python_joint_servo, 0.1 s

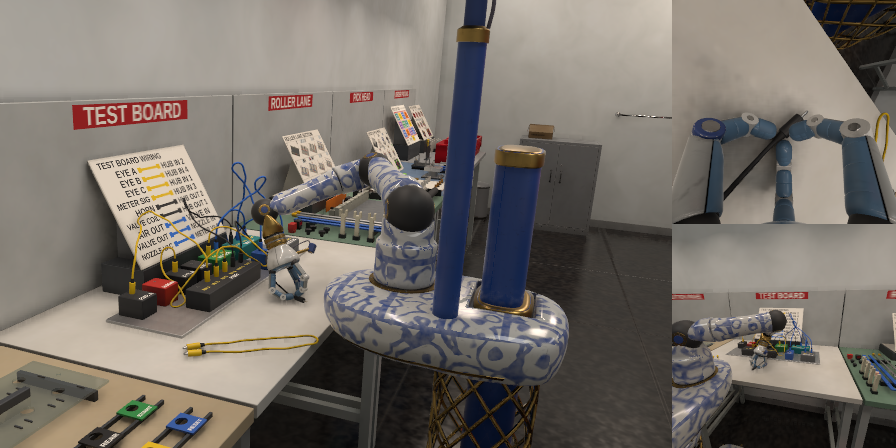R joints 67 82 68 104 -60 87 -70, 366 -104 6, -50 19 -85, -8 96 26, 15, tips 0 -18 130, 13 8 129, -12 7 129. Torso joints 589. Base. Camera -198 1274 597, 31 -92 -25, -94 -33 5
arm.servo_j([1.161, 1.428, 1.191, 1.811, -1.056, 1.512, -1.216])
arm.gripper.move(0.015)
arm.move_thumb(0.000, -0.018, 0.130)
arm.move_index(0.013, 0.008, 0.129)
arm.move_middle(-0.012, 0.007, 0.129)
torso.move(0.589)
base.move(0.000, 0.000, 0.000)

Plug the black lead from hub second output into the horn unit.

arm.servo_j([1.159, 1.435, 1.182, 1.809, -1.063, 1.503, -1.218])
arm.gripper.move(0.025)
arm.move_thumb(0.000, -0.020, 0.133)
arm.move_index(0.018, 0.010, 0.132)
arm.move_middle(-0.018, 0.010, 0.133)
